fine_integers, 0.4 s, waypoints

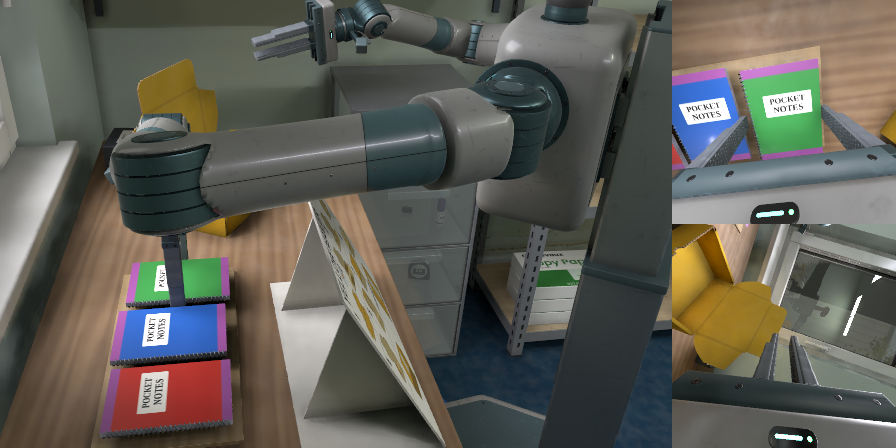R 658 -105 1113, 64 75 -18, -1 24 97, 20. L 567 318 830, 0 0 -100, 58 -82 0, 128. Base. Camera -84 1063 1492, 37 -78 -50, -90 -44 3
65819,-10535,111267,5563,19961,15721,1955,56686,31798,83003,-29930,-9545,-24,12800,0,0,0

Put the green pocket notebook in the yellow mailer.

65818,-10499,111339,5562,19958,15721,1955,56720,31807,82357,-29940,-9545,-54,12800,9,-9,-5
